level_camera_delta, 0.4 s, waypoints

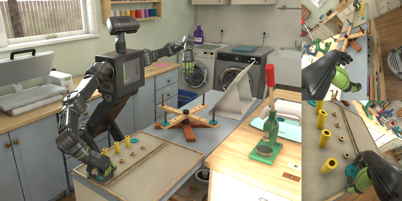R -204 658 850, 0 100 0, 98 0 18, 23, tips 17 20 107, 17 73 108, 6 44 67, -9 40 59, -21 40 54. L 219 457 1670, -1 100 0, 12 0 99, 72, tips 15 -3 124, 21 -90 125, 4 -90 126, -12 -91 121, -28 -93 108. Base. Camera 663, -1 36 93, 100 2 0

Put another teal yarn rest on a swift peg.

R500498500500500500485t499503499i501496499m500501497r499501499l500501498 L500500500500500500499t500500501i500500500m500500500r500500500l500500500
